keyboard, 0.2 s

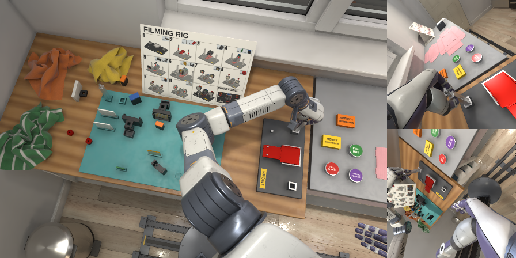R 494 861 -20, -94 -4 33, 4 97 24, 96, tips 15 -12 123, 21 106 124, 4 106 125, -13 107 122, -28 104 102. L 403 1011 360, 2 100 0, -99 2 16, 4, tips 15 -33 124, 16 -59 125, 6 -45 62, -10 -43 56, -22 -42 50. Base. Camera 1139, 0 95 31, 100 0 0

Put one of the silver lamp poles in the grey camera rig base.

L> a1 f4 w1 x4
